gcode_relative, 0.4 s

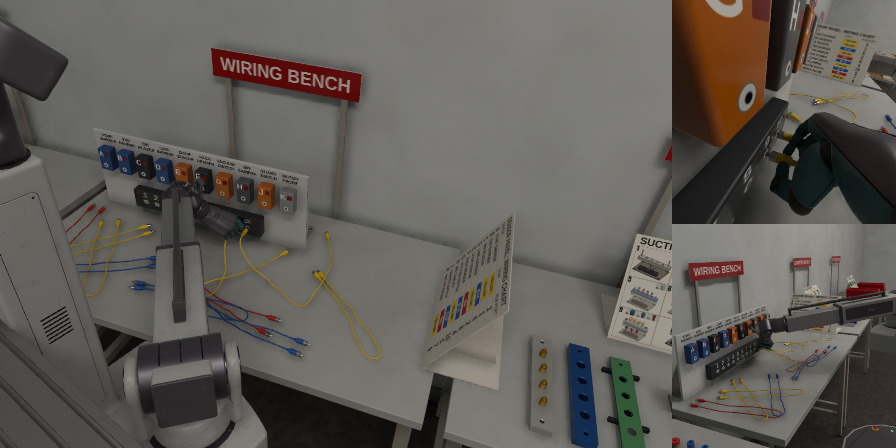R 630 500 57, 43 15 -89, 32 -95 0, 0, tips 17 36 104, 19 59 104, 7 32 70, -8 28 64, -17 31 57. Base. Camera -271 -493 1047, 68 45 -58, 59 -81 6

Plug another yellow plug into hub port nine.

G91 G1 X6.1 Y1.8 Z-0.6 A0.0 B0.0 C0.0 S0.4
M100 (thumb) 0.5 4.0 -2.8
M100 (index) 0.7 -3.8 -2.4
M100 (middle) 0.1 0.1 -1.1
M100 (base) -0.3 -0.1 0.0
